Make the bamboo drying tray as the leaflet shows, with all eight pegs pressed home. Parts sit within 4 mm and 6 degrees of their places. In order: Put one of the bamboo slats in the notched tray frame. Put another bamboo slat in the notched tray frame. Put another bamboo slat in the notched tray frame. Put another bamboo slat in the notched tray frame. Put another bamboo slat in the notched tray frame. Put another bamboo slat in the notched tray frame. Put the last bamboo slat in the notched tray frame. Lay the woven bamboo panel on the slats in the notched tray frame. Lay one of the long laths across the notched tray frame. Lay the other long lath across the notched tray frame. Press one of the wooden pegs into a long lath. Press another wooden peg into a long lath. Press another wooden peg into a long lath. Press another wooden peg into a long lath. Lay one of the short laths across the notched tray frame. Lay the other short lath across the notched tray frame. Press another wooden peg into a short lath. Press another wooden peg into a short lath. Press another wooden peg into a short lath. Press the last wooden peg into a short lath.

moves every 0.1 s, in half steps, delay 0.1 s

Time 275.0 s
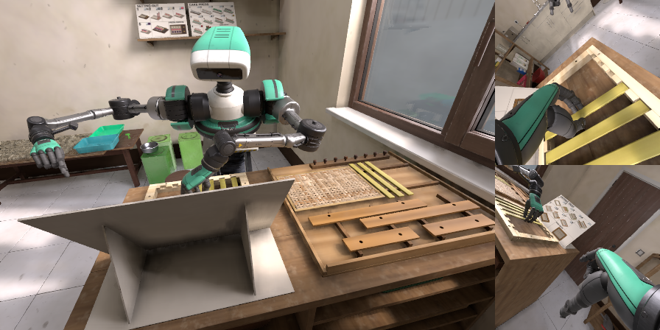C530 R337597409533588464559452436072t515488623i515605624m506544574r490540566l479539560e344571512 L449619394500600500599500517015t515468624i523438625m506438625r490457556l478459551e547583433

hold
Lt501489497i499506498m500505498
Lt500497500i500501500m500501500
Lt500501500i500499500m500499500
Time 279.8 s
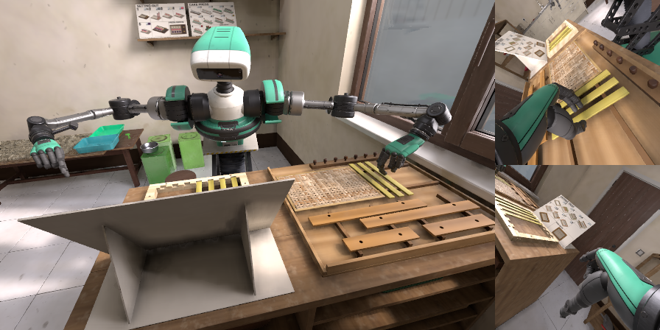C530 R337597409533588464559452436072t515488623i515605624m506544574r490540566l479539560e344571512 L616613417499600500598501518024t515473624i523434625m506433626r490460566l479461560e596573485

hold
hold
hold
hold
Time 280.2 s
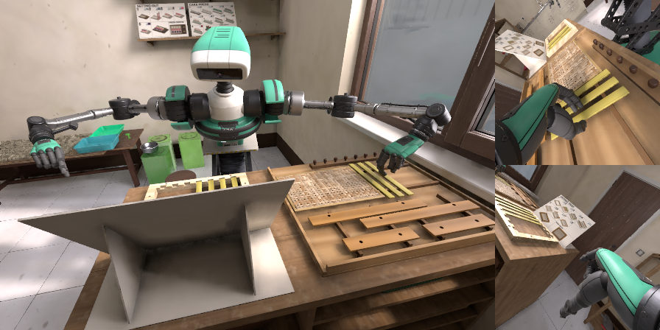C530 R337597409533588464559452436072t515488623i515605624m506544574r490540566l479539560e344571512 L616613417500600500598500518024t515473624i523434625m506433626r490460566l479461560e596573485

hold
hold
hold
hold
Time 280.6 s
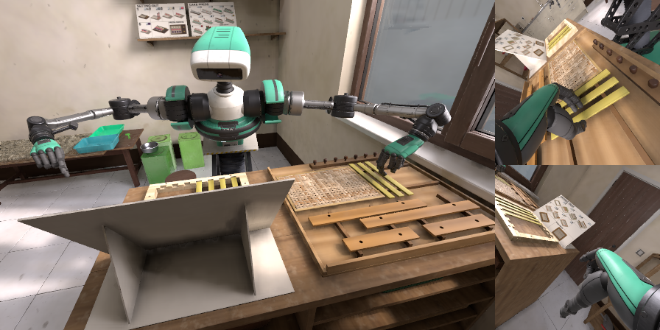C530 R337597409533588464559452436072t515488623i515605624m506544574r490540566l479539560e344571512 L616613417500600500598500518024t515473624i523434625m506433626r490460566l479461560e596573485

hold
hold
hold
hold
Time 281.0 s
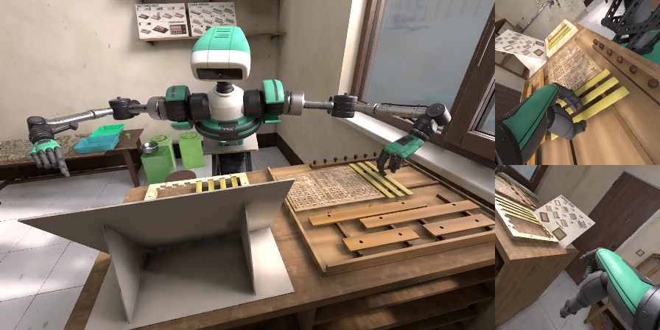C530 R337597409533588464559452436072t515488623i515605624m506544574r490540566l479539560e344571512 L616613417500600500598500518024t515473624i523434625m506433626r490460566l479461560e596573485

hold
hold
hold
hold
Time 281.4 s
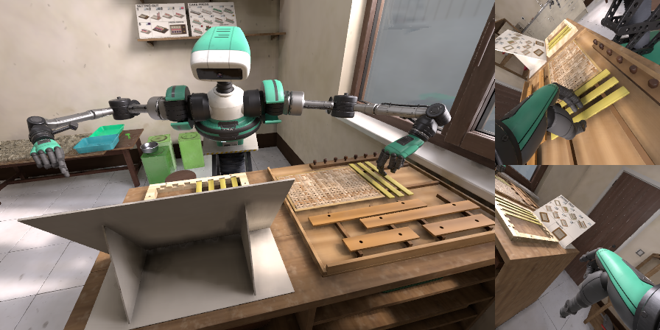C530 R337597409533588464559452436072t515488623i515605624m506544574r490540566l479539560e344571512 L616613417500600500598500518024t515473624i523434625m506433626r490460566l479461560e596573485

hold
hold
hold
hold
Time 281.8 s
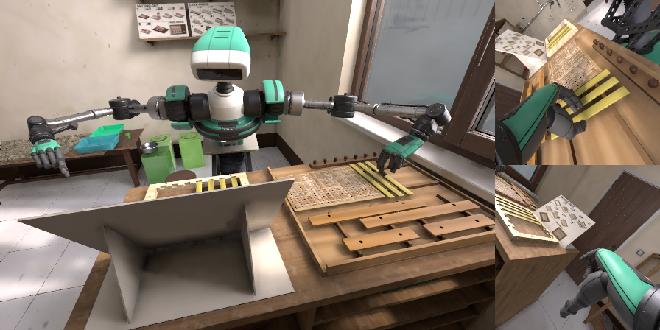C530 R337597409533588464559452436072t515488623i515605624m506544574r490540566l479539560e344571512 L616613417500600500598500518024t515473624i523434625m506433626r490460566l479461560e596573485

hold
hold
hold
hold
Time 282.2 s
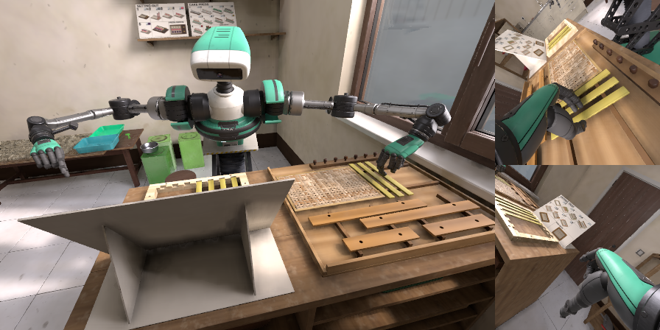C530 R337597409533588464559452436072t515488623i515605624m506544574r490540566l479539560e344571512 L616613417500600500598500518024t515473624i523434625m506433626r490460566l479461560e596573485

hold
hold
hold
hold
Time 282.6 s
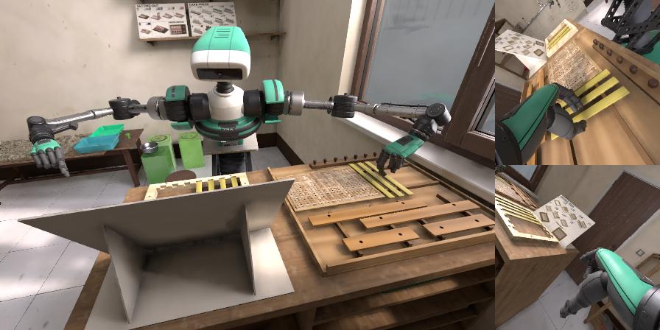C530 R337597409533588464559452436072t515488623i515605624m506544574r490540566l479539560e344571512 L616613417500600500598500518024t515473624i523434625m506433626r490460566l479461560e596573485

hold
hold
hold
L502508499t500503500i500497500m500497500
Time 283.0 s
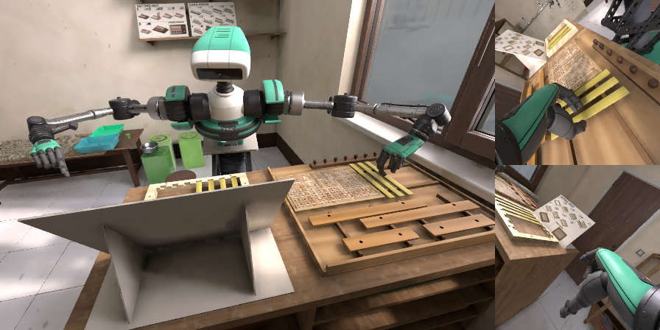C530 R337597409533588464559452436072t515488623i515605624m506544574r490540566l479539560e344571512 L616613417500600500598500518024t515473624i523434625m506433626r490460566l479461560e596573485

L506518500
L504518500
L504512500
L507504502
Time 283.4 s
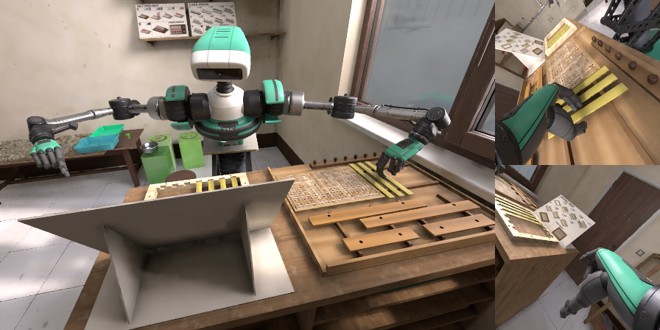C530 R337597409533588464559452436072t515488623i515605624m506544574r490540566l479539560e344571512 L617616417500600500598500518030t515476624i523431625m506431626r490460566l479461560e596574485

L512502504
L514500503
L511500502
L503500501
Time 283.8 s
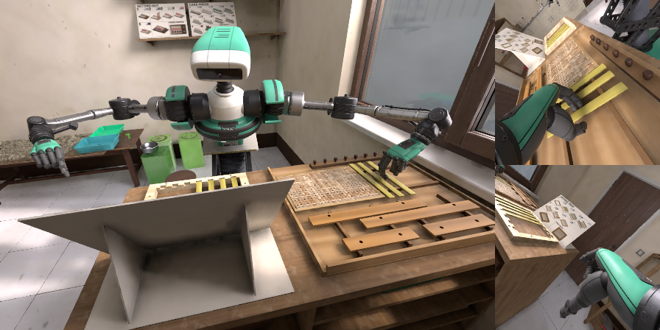C530 R337597409533588464559452436072t515488623i515605624m506544574r490540566l479539560e344571512 L619616417500600500598500518030t515476624i523431625m506430625r490460566l479461560e596574483

L496502500
L494504500
L497504499
L500502500
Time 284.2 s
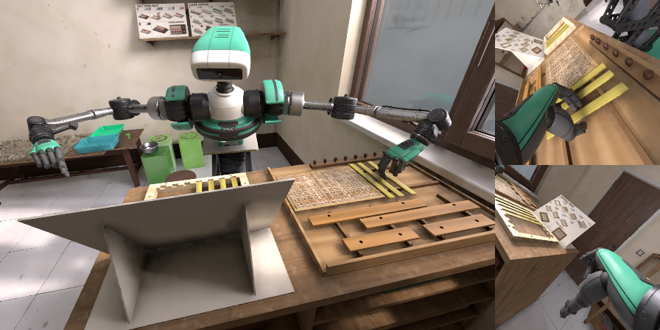C530 R337597409533588464559452436072t515488623i515605624m506544574r490540566l479539560e344571512 L619617417500600500598500518030t515476624i523431625m506430625r490460566l479461560e596574484

hold
hold
hold
hold
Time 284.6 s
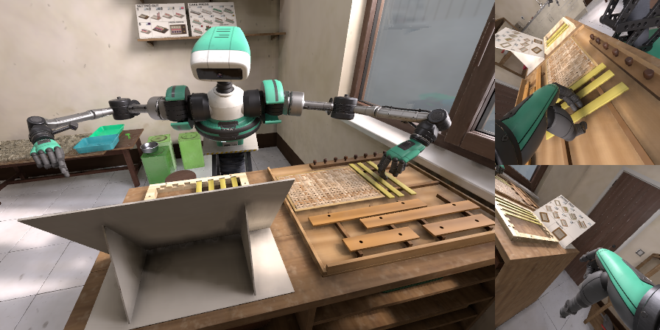C530 R337597409533588464559452436072t515488623i515605624m506544574r490540566l479539560e344571512 L619617417500600500598500518030t515476624i523431625m506430625r490460566l479461560e596574484

hold
hold
hold
hold
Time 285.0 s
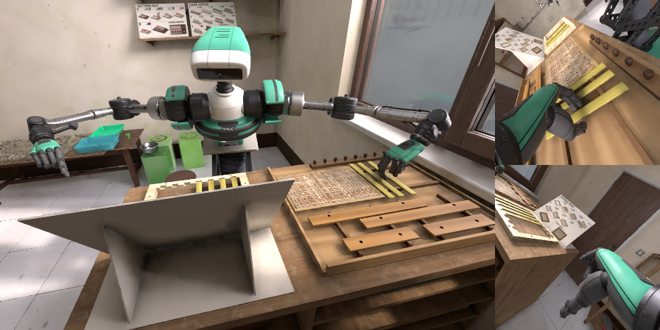C530 R337597409533588464559452436072t515488623i515605624m506544574r490540566l479539560e344571512 L619617417500600500598500518030t515476624i523431625m506430625r490460566l479461560e596574484

hold
Lt500498500i500502500m500503500
Lt500495500i500505500m500505500
Lm500505500
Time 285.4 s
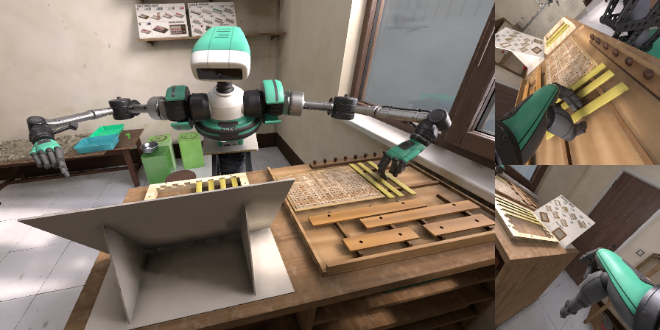C530 R337597409533588464559452436072t515488623i515605624m506544574r490540566l479539560e344571512 L619617417500600500598500518028t515475624i523432625m506432626r490460566l479461560e596574484

Lt500496500i500505500m500505500
Lt500497500i500504500m500504500
Lt500497500
Lt501490497i499504498m500505497r500499499l500500499
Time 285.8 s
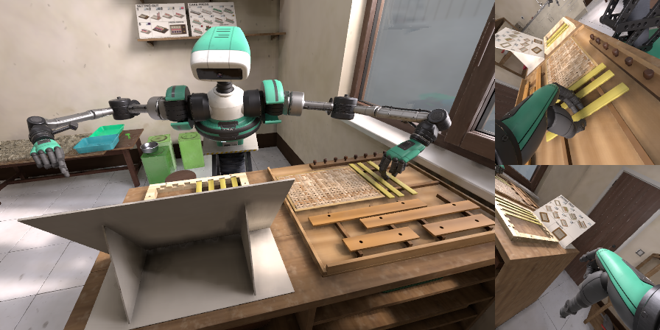C530 R337597409533588464559452436072t515488623i515605624m506544574r490540566l479539560e344571512 L619617417500600500598500518018t515471624i524437626m506437626r490460566l479461560e596574484

Lt502479493i499510497m500510495r500500497l500500497
Lt503475491i498511496m500512495
Lt502478492m499511495r500500497l501500497
L499496503i498512496r500500497l501499498
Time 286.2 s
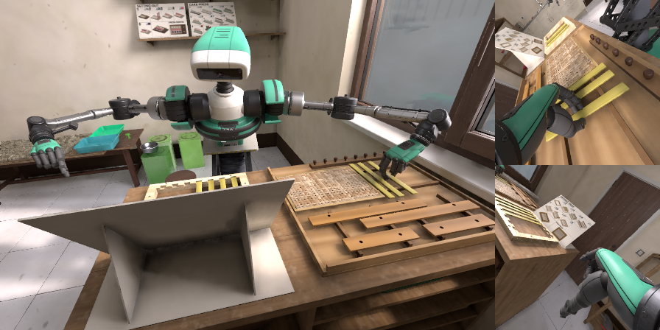C530 R337597409533588464559452436072t515488623i515605624m506544574r490540566l479539560e344571512 L619617417500600500598500518015t515468624i523438625m507439625r490460563l479461557e596574484

L499482503t502481493i499511497m499511496r500500497l501499498
L496462500t502482494i499510497m500509496r500500497l500500498
L468454495499500498500t501484495i499509497m500509497r500500497l500500498
L436456491500500496500t501486496i499507498m500508497l500500498
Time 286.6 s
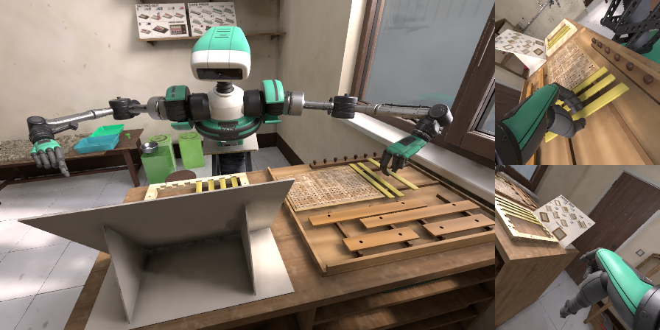C530 R337597409533588464559452436072t515488623i515605624m506544574r490540566l479539560e344571512 L618612417500600500598500518015t515468624i523438625m506439625r490460560l479460554e596573484

L410472490500500496500t501488496i499506498m500506497r500499498l500499498
L394486488500500496500t501489497m500506498r500499498l500499498
L386496484500500496500t501490497i500505498m500505498
L385500485501500497500r500499499l500499499
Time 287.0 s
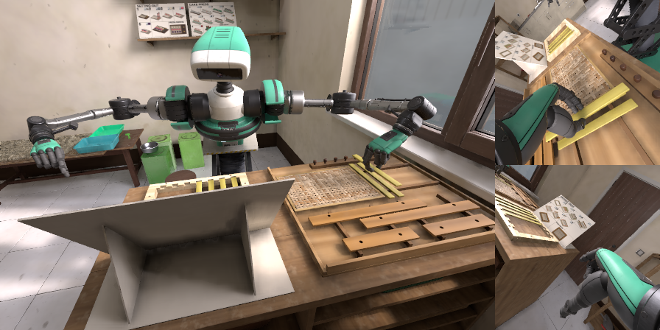C530 R337597409533588464559452436072t515488623i515605624m506544574r490540566l479539560e344571512 L598607414505600500598495517016t515469624i523438625m507439625r490459557l478459552e597571492

L385500485501500497500
L385500485500500496500t501488497m499506498r499498499
L386500482500500496500t501487496i499506498m499507497
L386500484499500496500t501486496e497500475
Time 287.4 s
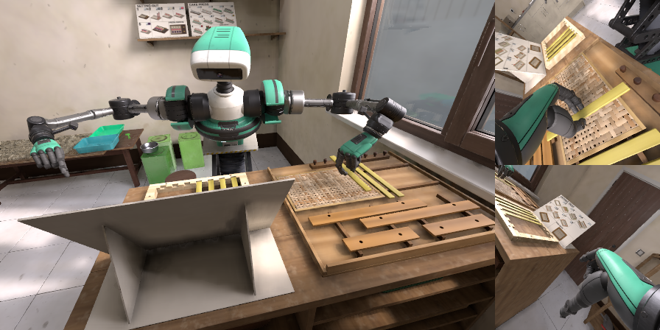C530 R337597409533588464559452436072t515488623i515605624m506544574r490540566l479539560e344571512 L574607411509600501598491517016t515469624i524438625m506438625r490458556l478458551e597571493

L386500484499500496500
L387500486499500496500
L387502486500500496500
L388500484500500496500
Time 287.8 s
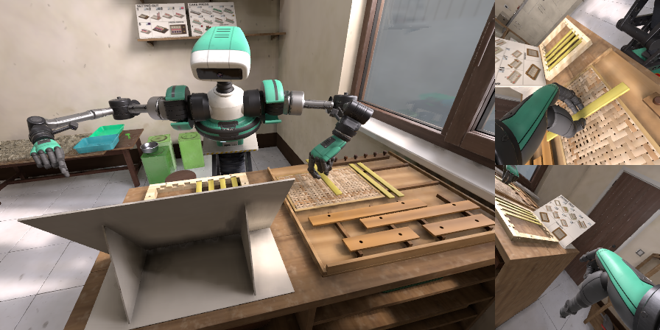C530 R337597409533588464559452436072t515488623i515605624m506544574r490540566l479539560e344571512 L551608408513599501598487517015t515469624i524439625m506439625r490457556l478458551e596573486

L386498482500500496500
L386500484500500496500
L387500486500500496500
L387500486499500496500e458504426
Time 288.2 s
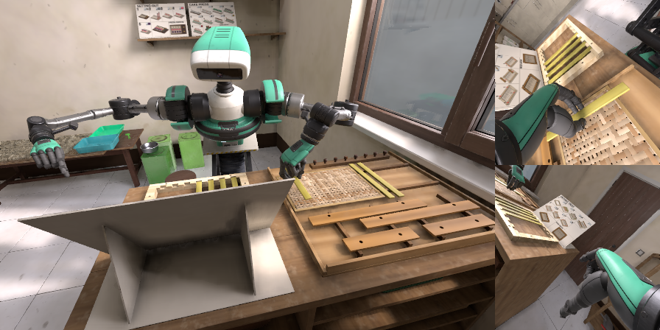C530 R337597409533588464559452436072t515488623i515605624m506544574r490540566l479539560e344571512 L527608404516599502597483517015t515469624i524439625m506439625r490457556l478458551e591576471

L387500486499500496500e451500425
L387500486499500496500e442500424
L387500486500500496500e434500425
L387498486500500496500
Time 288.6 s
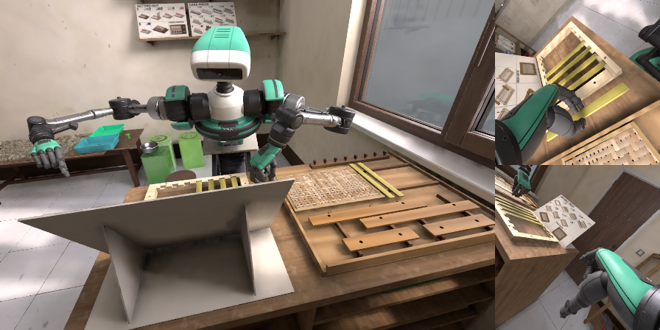C530 R337597409533588464559452436072t515488623i515605624m506544574r490540566l479539560e344571512 L503608401520598502596480517015t515469624i524439625m506439625r490457556l478458551e580577455

L389500485500500496500
L389502485499500496500
L388500484498500494500
L388498484e405482449
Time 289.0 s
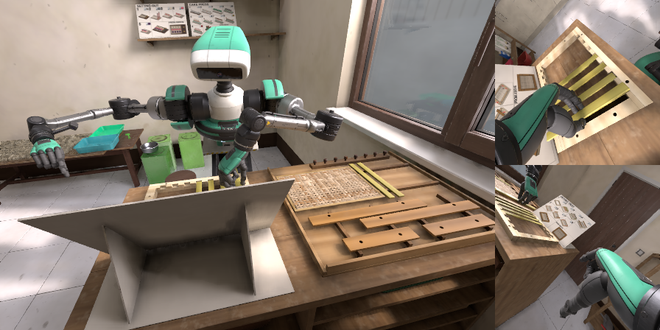C530 R337597409533588464559452436072t515488623i515605624m506544574r490540566l479539560e344571512 L479608398524597503596476517015t515469624i524439625m506439625r490457556l478458551e564577440

L388498484500500496500e402480457
L391500485500502496500e396482465
L394502486499502496500e394484475
L400502485499500496500
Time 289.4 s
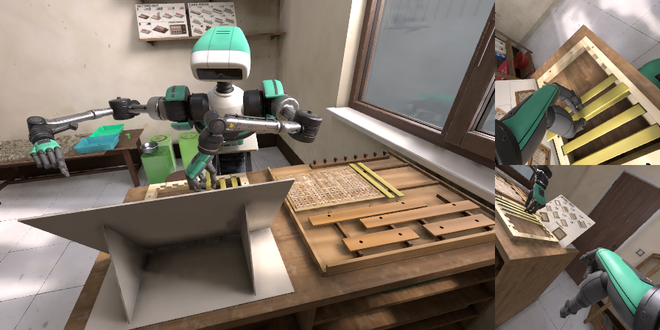C530 R337597409533588464559452436072t515488623i515605624m506544574r490540566l479539560e344572512 L456608394528596504595472516015t515469624i524439625m506439625r490457556l478458551e542573430

L416512488499500496500
L438522490
L467526493
L490526497
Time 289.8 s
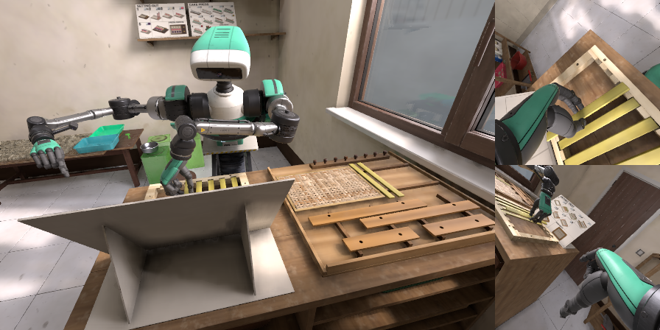C530 R337597409533588464559452436072t515488623i515605624m506544574r490540566l479539560e344571512 L440611392531595503594469516015t515469624i524439625m506439625r490457556l478458551e523571428

L502518499
hold
hold
hold
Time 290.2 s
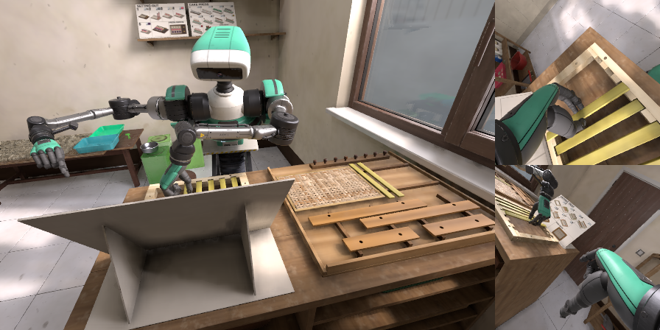C530 R337597409533588464559452436072t515488623i515605624m506544574r490540566l479539560e344571512 L439614392530595503594470516015t515469624i524439625m506439625r490457556l478458551e522573429

hold
hold
hold
hold
